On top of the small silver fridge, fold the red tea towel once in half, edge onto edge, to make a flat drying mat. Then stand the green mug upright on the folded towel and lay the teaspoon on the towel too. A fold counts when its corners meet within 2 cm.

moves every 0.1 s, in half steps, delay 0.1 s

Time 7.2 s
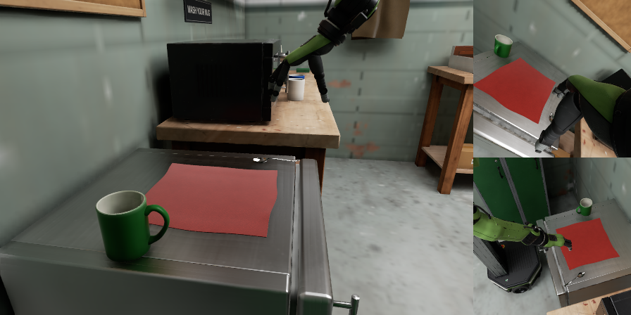C522 R538539431500600500402500518096t515488623i521606624m504606625r487607622e607433431

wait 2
R496496506502500502500
R493492516506502504500
R489488528510504508500
R486486541512504509500
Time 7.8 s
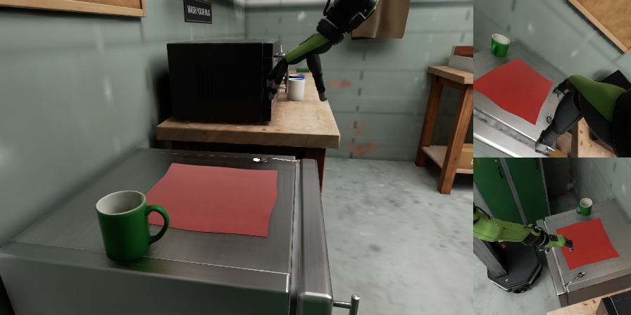C522 R536538434498600502402497519096t515488623i521606624m504606625r487607622e607433431

R482482551517506511500
R481478561521508513500
R481476569523510515500
R483474573525514515500
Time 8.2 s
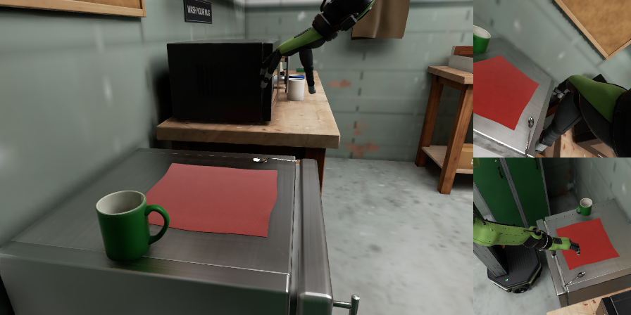C522 R532533446489598515404486523096t515488623i521606624m504606625r487607622e613437430

R487476577525516513500
R489478577525518513500
R491484574524520511500
R493490570524520507500
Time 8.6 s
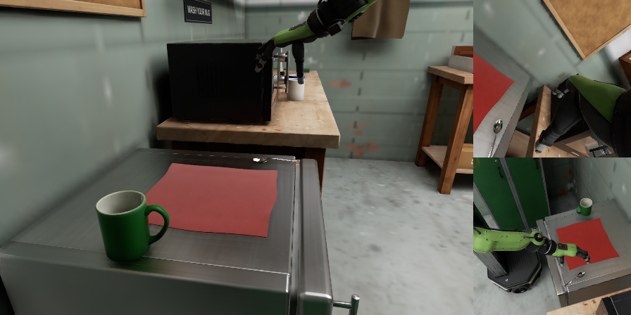C522 R529528463483593534409472531096t515488623i521606624m504606625r487607622e619447428

R493498562522522505500
R488508553518522503500
R484518539512522499500
R475526525508520496500
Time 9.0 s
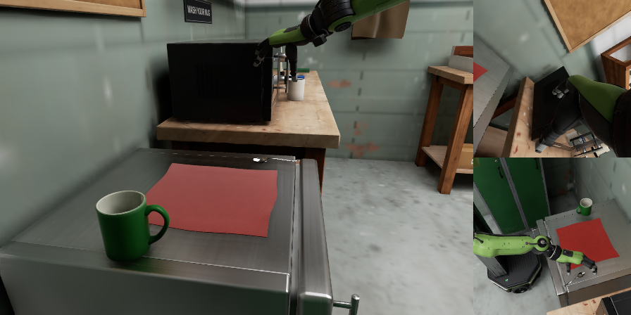C522 R528528476488586549415465540096t515488623i521606624m504606625r487607622e621464422

R462532510504518494500
R450538494500514492500
R439538477496510490500
R428536461491504488500
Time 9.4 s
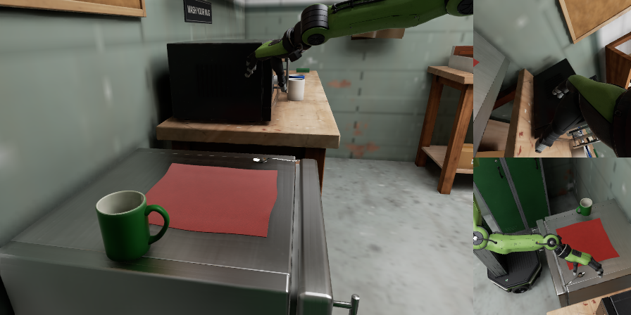C522 R521536477498586550419469550096t515488623i521606624m504606625r487607622e610484413

R416530446489500486500
R405524432487494487500
R398516420487490489500
R394506415487486489500
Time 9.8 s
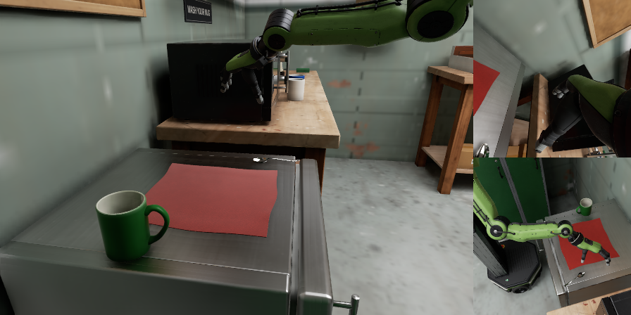C522 R502543464506590543416481551096t515488623i521606624m504606625r487607622e589494403

R394496409487482489500
R396488404488480491500
R400480406490478492500
R408474410492478492500
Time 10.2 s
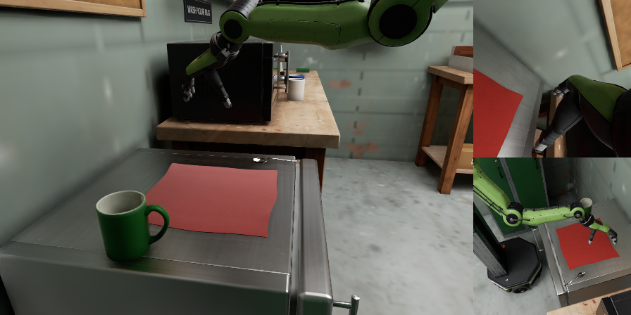C522 R480542445508593535409493540096t515488623i521606624m504606625r487607622e569496392

R418470415494478494500
R429470425494480496500
R441472436496482496500
R454474446498486496500
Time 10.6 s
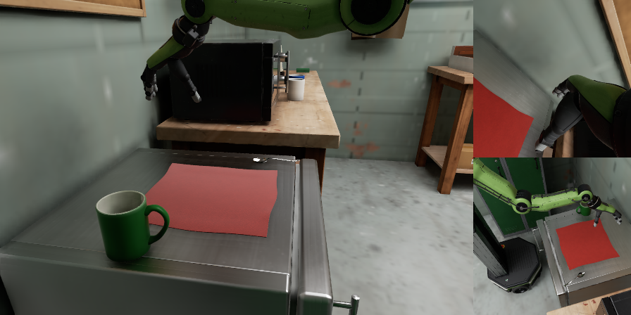C522 R464536428507594532403498526096t515488623i521606624m504606625r487607622e554492383

R468480459498488498500
R479486475
R489494486
R496498496500500500500
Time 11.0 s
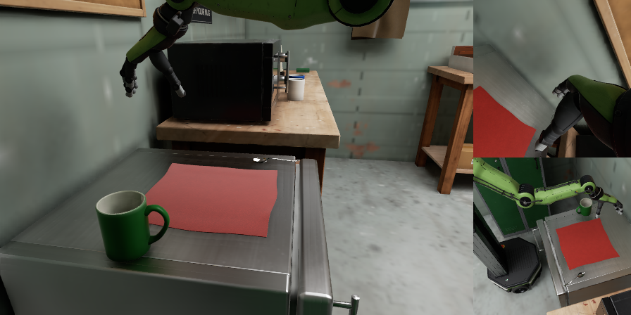C522 R457532421506595532402500519096t515488623i521606624m504606625r487607622e548489379

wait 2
R500500500500500500500
R502504500
R502512500e502512500
R500524500e500526500
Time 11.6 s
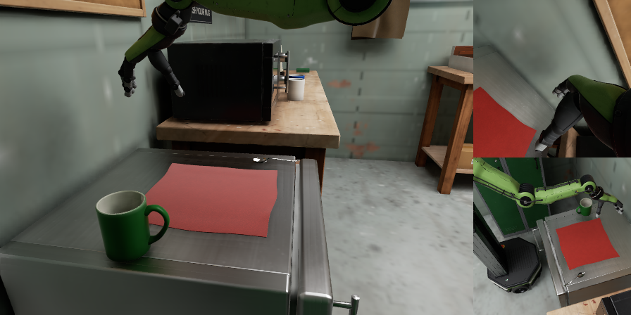C522 R457532420506595531402500519096t515488623i521606624m504606625r487607622e547488379

R500536500e500540500
R500546500e500544500
R500556500e500544498
R500550500e500542500
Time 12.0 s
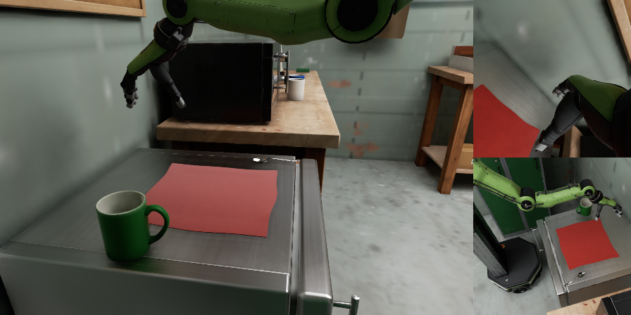C522 R457540420506595531402500519096t515488623i521606624m504606625r487607622e547496379

R500542498e500542500
R500540500e500542500
R500542500e500542500
R500542500e500542500
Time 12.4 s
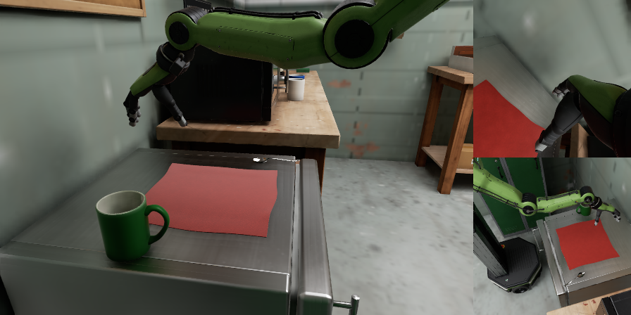C522 R457550420506595531402500519096t515488623i521606624m504606625r487607622e547505379

R500542500e500542500
R500542498e500542500
R500540498e500542500
R500538500e500542500
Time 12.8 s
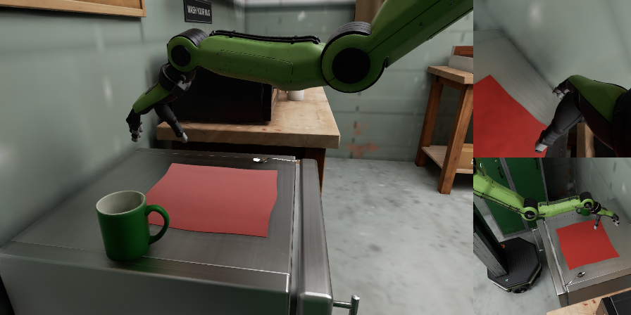C522 R457559420506595531402500519096t515488623i521606624m504606625r487607622e548514379

R500540500e500542500
R500542500e500542500
R498542500e500542500
R500538500e500544500
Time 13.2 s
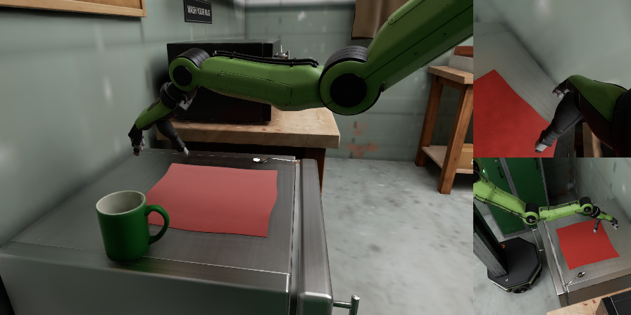C522 R457568420506595531402500519096t515488623i521606624m504606625r487607622e548523379

R500530498e500542500
R500518500e500528500
R500508500
R500500500
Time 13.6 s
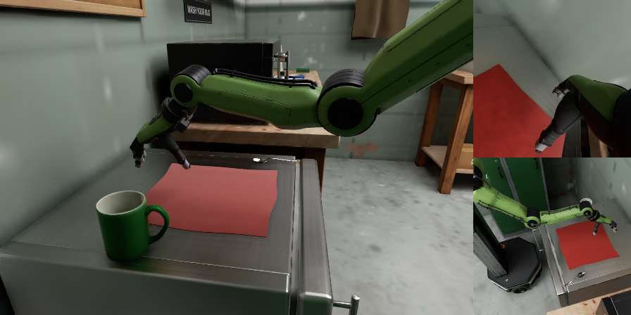C522 R457574420506595531402500519096t515488623i521606624m504606625r487607622e547531379

hold
hold
hold
R500506500t500505501i500495501m500494500r500494500
R500512500500500502500t500511501i500488501m500488500r500488500
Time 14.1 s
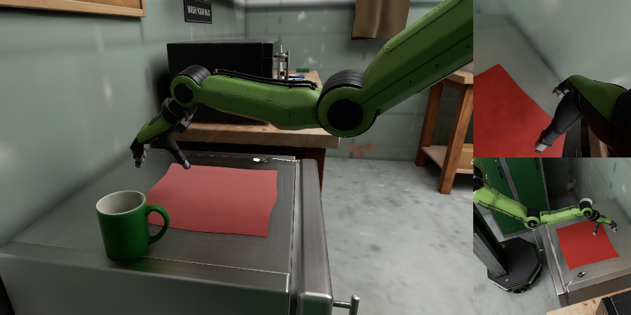C522 R457574420506595531402500519096t515488623i521606624m504606625r487607622e547531379

R500520500t500512501i500487501m500488500r500488500
R502526500500500502500t500513500i500489500m500488500r500488500
R500528500500500504500t500512500i500489500m500488500r500488500
R502530500500500504500t500512500i500489500m500488500r500488500
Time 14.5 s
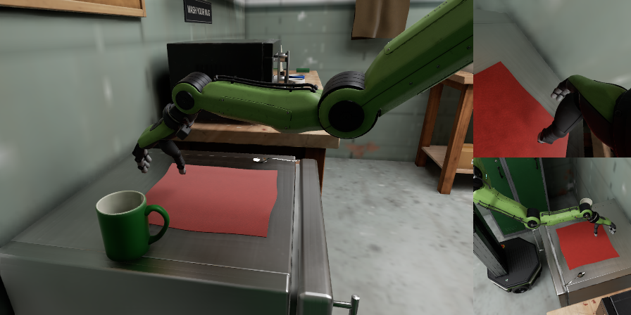C522 R457579421505595531402499519072t515503624i521590626m504591625r488591622e548532379

R502522500t500513500i500489500m500488500r500488500
R502516500500500502500t500504500i500499500m500499500r500495500
Rt501515498i500492499m500496499r500496500
Rt500502500i500496500m500496500r500497500
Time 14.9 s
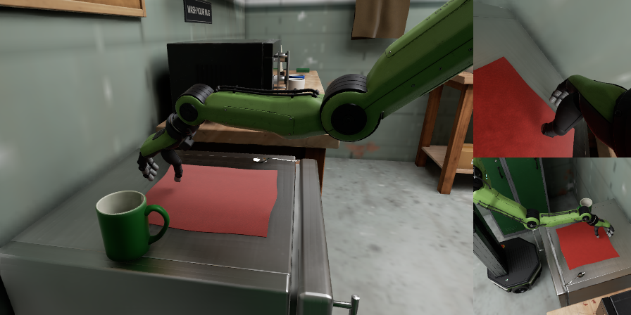C522 R458583421503595532402497519049t515515624i521579626m504579625r488579622e549533378

R500500500t500502500i500497500m500498500
Rt501513498i500491499m500494500
Rt500499500i500499500m500499500
R500504500500500502500i500501500m500499500
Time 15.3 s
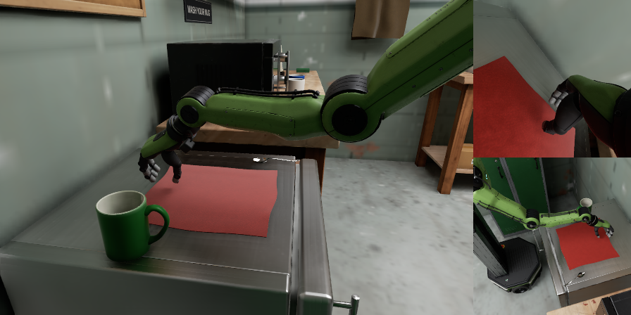C522 R458583421503595532402496519038t516522624i521574625m504577625r488576622e549533378

R502508500500500504500t499491501
R502510500500500504500
R502508500502500504500i500501500
R502510500502500504500
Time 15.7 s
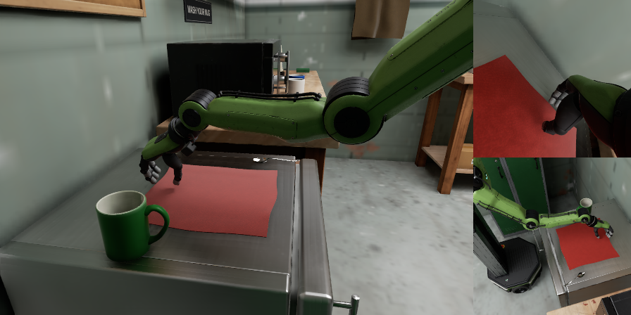C522 R458585421501595532402494519041t515519624i521575625m504575625r488576622e550534378

R502510500500500504500
R502508500500500502500
R500506500
hold
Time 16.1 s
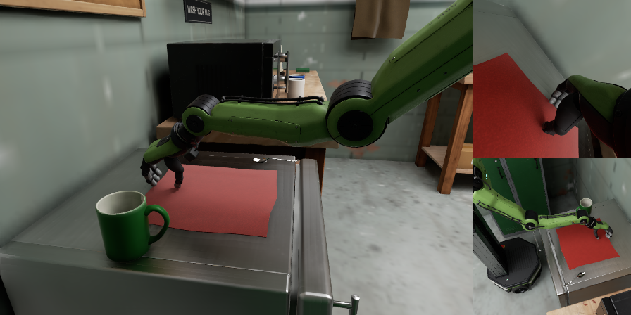C522 R458587421498595532402492519042t515518624i521575625m504575625r488576622e551535378

R500504498
R500506498
R500508500
R500510500
R500502500
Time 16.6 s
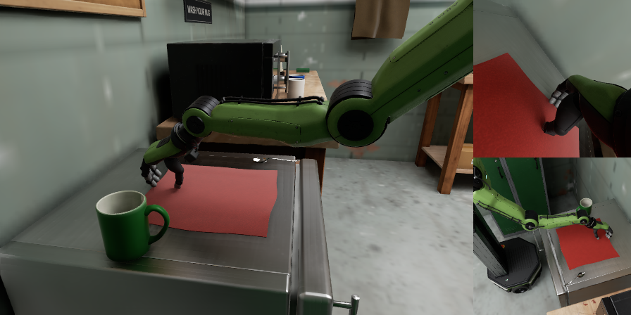C522 R458587421498595532402492518043t514518624i521575625m504575625r488576622e551535378

hold
Rt502501500
hold
Rt502501501
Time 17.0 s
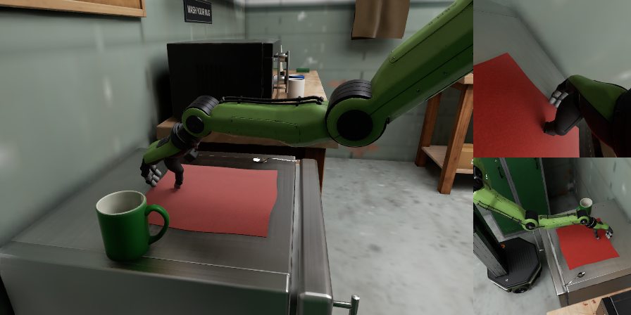C522 R458587421498595532402492518043t514518624i521575625m504575625r488576622e551535378

hold
hold
R498504500500500498500
R498506500500500496500
R498508500498500494500
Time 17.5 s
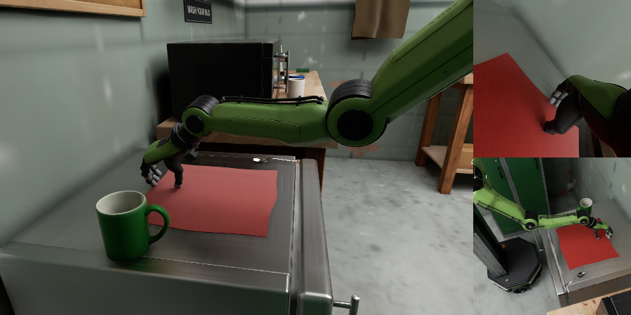C522 R458587421499595532402493518042t515518625i521575625m504575625r488576622e550534378

R498508502498500492500t502501499
R498508502
hold
hold
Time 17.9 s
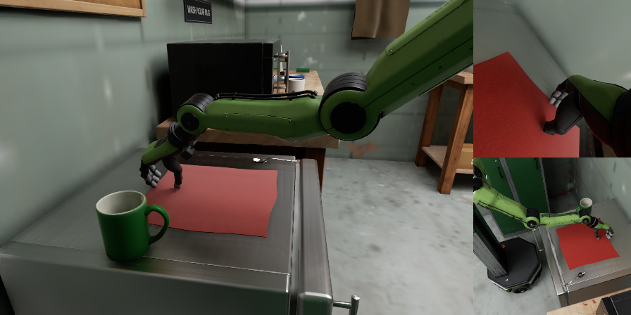C522 R458587421503595531402497518043t515518624i521575625m504575625r488576622e548532378

R500508500t502501500
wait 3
Rt501505500i500496500m500495500r500495500
R500508500500500498500t500505500
Ri500496500m500495500r500495500
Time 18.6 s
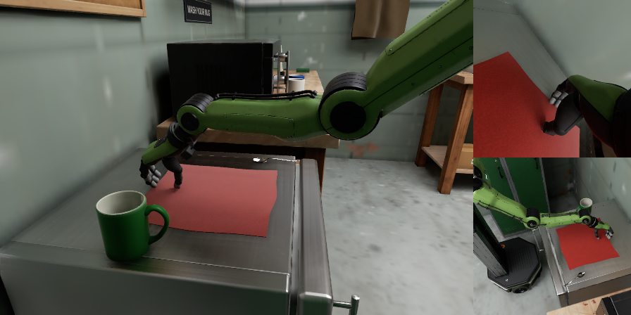C522 R458587421503595531402497518042t515518624i521575625m504574625r488575622e548532378

R502510500t500504500i500495500m500495500r500495500
Rt500504500m500495500r500495500
Ri500495500m500495500r500495500
Rt500504500i501495500m500495500r500495500
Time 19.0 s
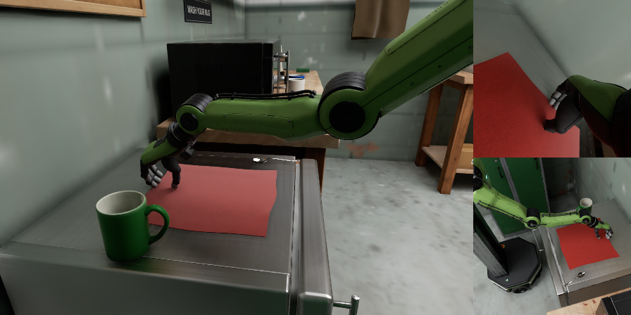C522 R457587421502595531402497518032t515523624i520572625m504567625r488568622e548532378

Rt500504500i501494500m500495500r500495500
Rt500504500i501494500m500495500r500495500
Rt500504500i500493499m500495500r500495500
Rt500504500i500492499m500495500r500495500
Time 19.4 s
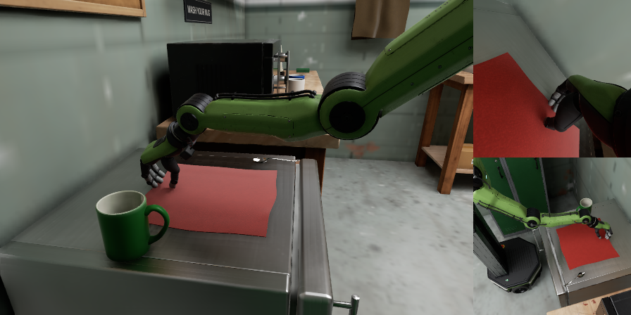C522 R457587421502595531402496518023t515528624i521569626m504561625r488562622e548532378

Rt500504500m500495500r500494500
Rt500504500i500494500m500495500r500494500
Rt500504500i500494500m500495500r500494500
Rt500504500i501494500m500495500r500494500
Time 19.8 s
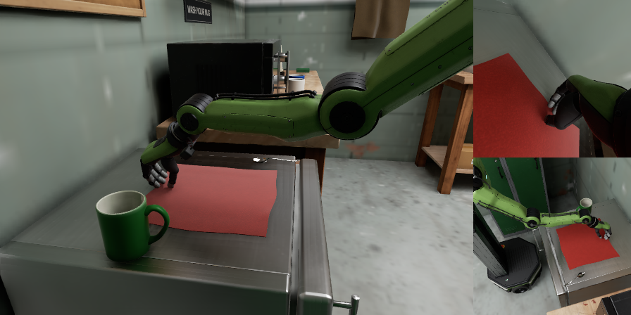C522 R457587421502595531402496518012t515532624i520564626m504555625r488555622e548532378

Rt500504500i501492499m500495500r500494500
Rt500504500i501492499m500495500
Rt500505500i500492499m500496500
Rt500505500i500494500
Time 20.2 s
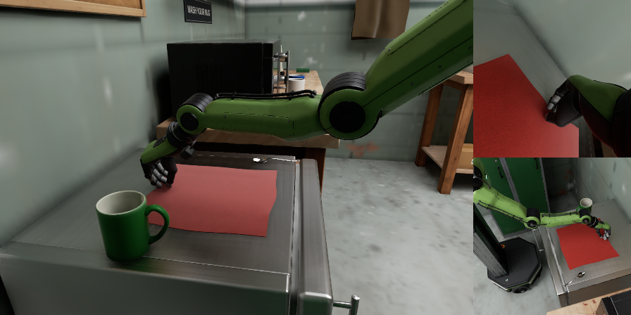C522 R457587421502595531402496518000t515538624i521557626m504548626r488547622e548532378

Rt500505500i500494500
Rt499505500i500493499
Rt499506500i500492498
Rt500506499
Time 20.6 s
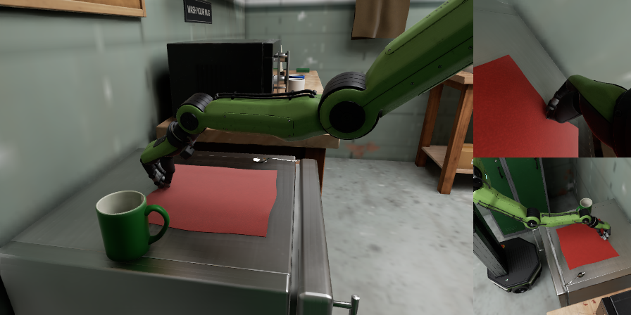C522 R457587421502595531402496518000t515541625i521554627m504548626r488547622e548532378

Rt500506498i499494498m500497499
Rt501512496i499490497m500496498
R506508500t501514495i499489496m500495497
R506504502
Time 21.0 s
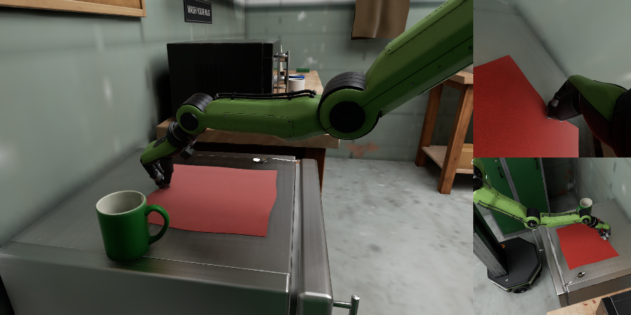C522 R457587421502595531402496518000t515542625i521551626m504547626r488547622e548532378

R506498500
R506492500m501497498
R504486500500500498500
R502484500
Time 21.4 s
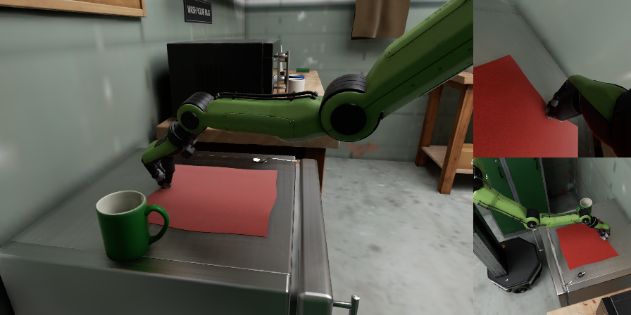C522 R458586421504595531402498518000t514543625i522550626m503547626r488547622e549533378

R502484498
R504486498
R504488498500500500500t501500500i499500500m500503500r500504500
R500492500
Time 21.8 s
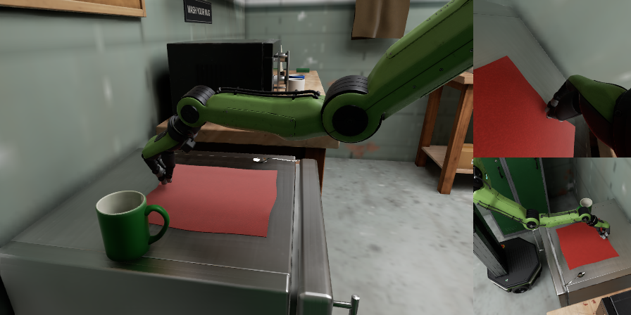C522 R459583421504595531402498519000t514543625i522550626m504547626r488547622e550533378

Rt500501499i499500500
hold
Rt500503499i499498499
Rt501505498i499497498m501499499
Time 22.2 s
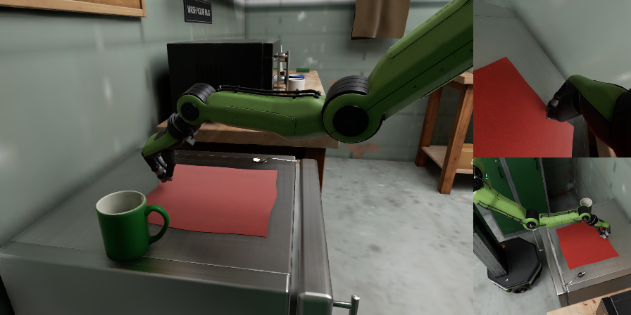C522 R459583421504595532402498519000t514542625i522552626m504550626r488551622e550533378

Rt501506498i499496498
Rt501508497i500495498m500498499
Rt502511497i499493498
Ri499493498
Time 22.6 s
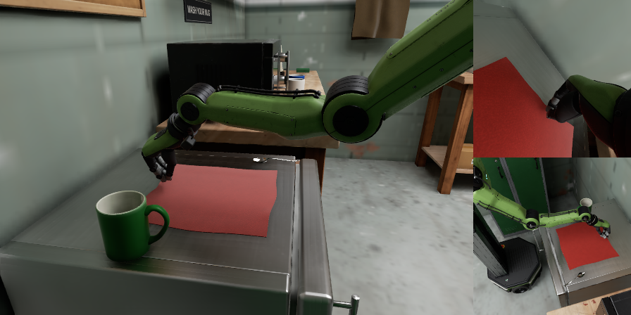C522 R459582421504595532402498519000t514543624i521552626m504550625r488551622e550533378

Rt501508497i499494498
Rt501504498i500496498m501499499
Rt501504499
Rt502507498i500495498m500498499
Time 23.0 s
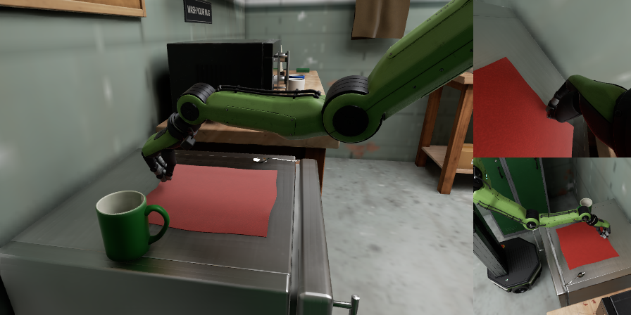C522 R459582421504595532402498519000t514543624i521552626m504550625r488551622e550533378

Rt502511497i499493498m500497499
Rt502509497m500498499
Rt501506498i499494498
Rt501504498i500496498m500499499
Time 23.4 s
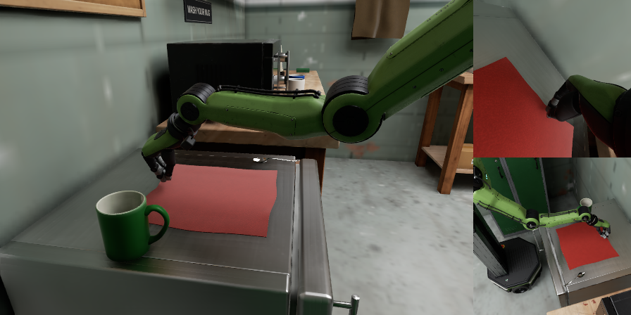C522 R459582421504595532402498519000t514544624i521552626m504550625r488551622e550533378

Rt501505498i500496498
Rt502507497i499495498m500498499
Rt502510497i499493498
Rt502510497
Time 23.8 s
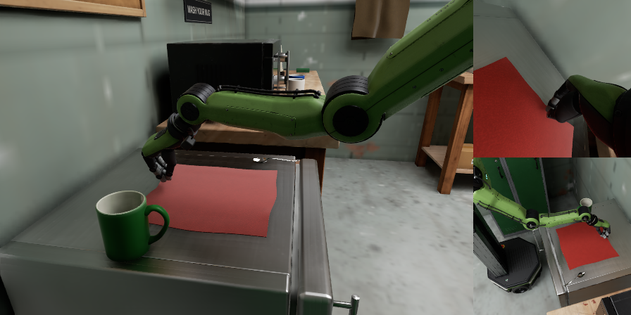C522 R459582421504595532402498519000t514544624i521552626m504550625r488551622e550533378

Rt502509497
Rt501506498i499495498
Rt501505498m501499499
Rt502506498
Rt502508498i500494498m500498500
Rt502510497i500493497m500497499
Rt502508497i500493498
Rt501505498i499495498m500499499
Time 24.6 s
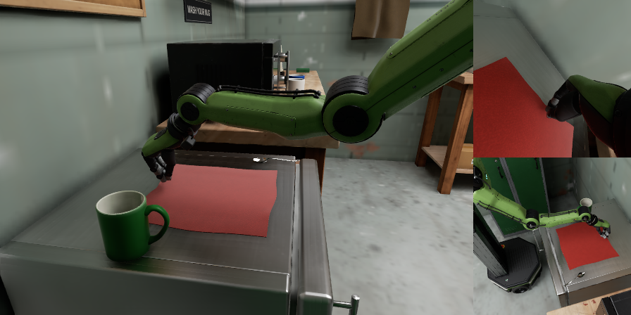C522 R459582421504595532402498519000t514544624i522552626m504550625r488551622e550533378

Rt501505498m500499499
Rt501505499i499496499
Rt502506498
Rt502507498
Rt502506498
Rt502506498
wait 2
Rt502507498
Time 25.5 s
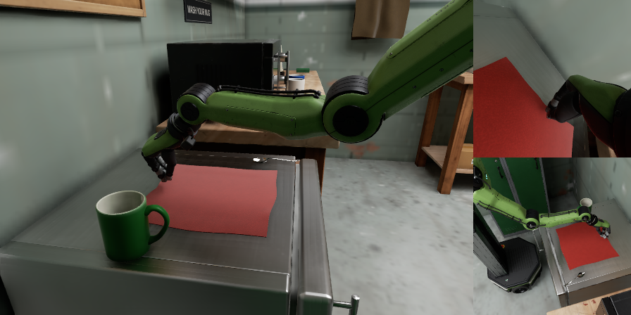C522 R459582421504595532402498519000t514543624i521551626m504550625r488551622e550533378

Ri500496499
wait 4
Rt501502499i499500499m500502500r500504500
R502504500t501484502i500516502m500513502r499517502
R502506498500500498500t501468502i502533501m499531502r499534501
R502508498498500498500t501464500i500537499m500533500r500535499
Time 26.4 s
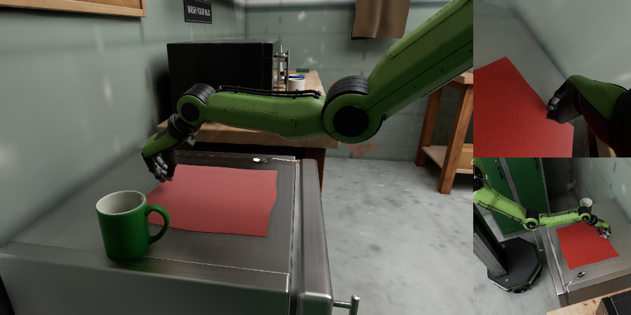C522 R459583420505595531402499519021t515530626i522567628m503564627r487568624e550533378

R502506496t500472498m501523499
R502506496498500498500m501515498r501511498
R502506496
R500506498
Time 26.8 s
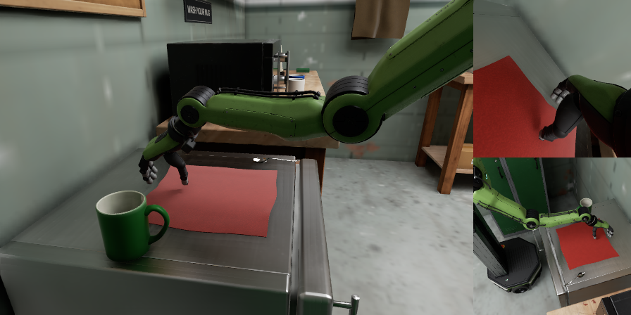C522 R459584420506595530402500519073t515503624i521591625m504590625r487592622e549533378

R500506498500500498500t500499500
R500504500
R500504500500500500500
hold
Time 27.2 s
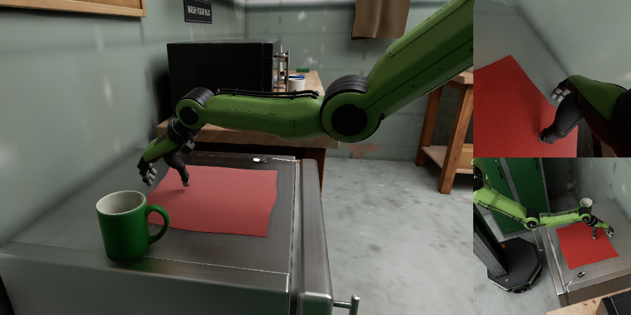C522 R459585420507595530402501519076t515501624i521592625m504592625r488592621e549533378

R500504500
R500504500
R500504500
R500504500
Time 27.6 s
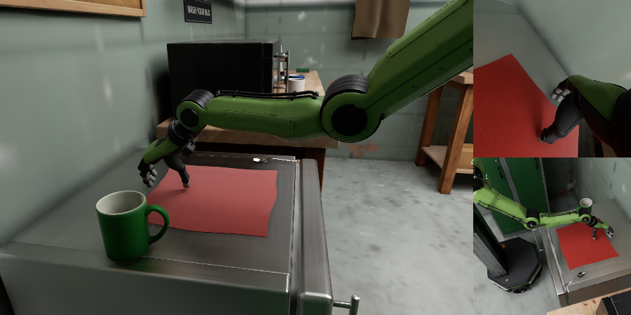C522 R460587420506595530402501519076t515501624i521592625m504592625r488592621e549533378

R500504500
R500504498
R500504498
R500506500i500501500
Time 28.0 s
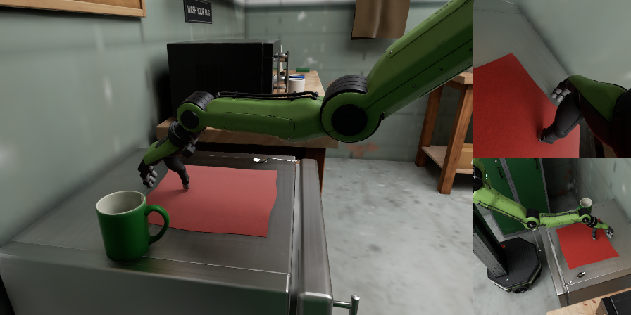C522 R459587420506595530402500519076t515501624i521592625m504592625r488592621e549533378

R500508500
R502510500
R502512502
R500502502
